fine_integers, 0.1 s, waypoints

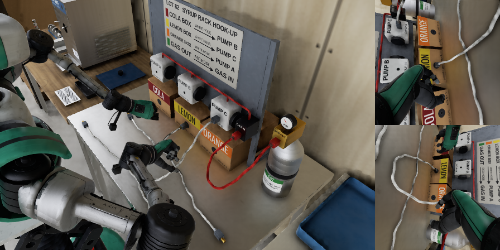R 428 -146 168, 51 -41 -75, 63 77 0, 18, tips 15 23 124, 15 70 125, 6 43 74, -10 40 66, -22 39 60. L 531 187 102, 52 38 -76, -59 81 0, 19, tips 15 -24 124, 15 -71 126, 6 -44 74, -10 -40 66, -21 -39 59. Base. Camera 67 -695 944, 45 59 -67, 79 -61 -1
42795,-14572,16815,8260,23053,-3039,1835,1512,2329,12437,1539,7023,12546,620,4305,7381,-1017,3995,6623,-2173,3937,5975,53085,18685,10213,-7627,23376,2850,1872,1516,-2353,12414,1530,-7075,12565,623,-4376,7408,-985,-4040,6606,-2141,-3940,5937,0,0,0

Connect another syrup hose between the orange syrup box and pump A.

40876,-18456,12712,10930,22095,-4206,1920,1508,2305,12432,1528,7023,12543,619,4337,7342,-1032,4009,6563,-2154,3946,5978,51784,22081,9751,-10057,22489,3825,1871,1472,-2290,12386,1515,-7027,12561,613,-4392,7384,-987,-4045,6621,-2129,-3941,5947,84,-4,-1
